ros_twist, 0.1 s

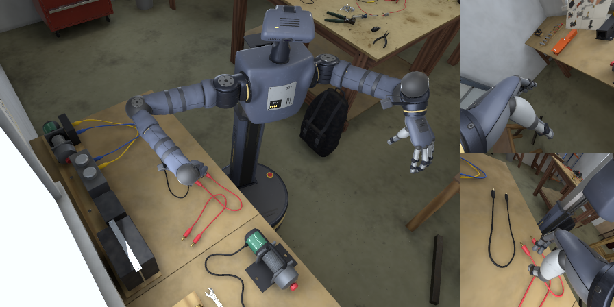R 243 -423 128, -3 -4 -100, -82 57 0, 30, tips 15 24 124, 23 70 125, 6 70 125, -10 40 66, -21 39 59. L 586 170 461, 0 0 -100, -100 0 0, 96, tips 15 12 123, 21 -106 124, 4 -106 125, -13 -107 122, -28 -104 102. Base. Camera 962 -593 1248, -56 26 -79, 36 93 5

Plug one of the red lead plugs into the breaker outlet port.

right_twist: {linear: {x: -0.014, y: 0.004, z: -0.029}, angular: {x: 0.00, y: 0.00, z: -0.17}}
right_gripper: {position: 0.034}
right_thumb: {thumb_x: 0.000, thumb_y: 0.000, thumb_z: 0.000}
right_index: {index_x: 0.000, index_y: 0.000, index_z: 0.000}
right_middle: {middle_x: 0.000, middle_y: 0.000, middle_z: 0.000}
right_ring: {ring_x: 0.000, ring_y: 0.000, ring_z: 0.000}
right_little: {little_x: 0.000, little_y: 0.000, little_z: 0.000}
left_twist: {linear: {x: 0.000, y: 0.000, z: 0.000}, angular: {x: 0.00, y: 0.00, z: 0.00}}
left_gripper: {position: 0.096}
left_thumb: {thumb_x: 0.000, thumb_y: 0.000, thumb_z: 0.000}
left_index: {index_x: 0.000, index_y: 0.000, index_z: 0.000}
left_middle: {middle_x: 0.000, middle_y: 0.000, middle_z: 0.000}
left_ring: {ring_x: 0.000, ring_y: 0.000, ring_z: 0.000}
left_little: {little_x: 0.000, little_y: 0.000, little_z: 0.000}
cmd_vel: {linear: {x: 0.000, y: 0.000}, angular: {z: 0.00}}
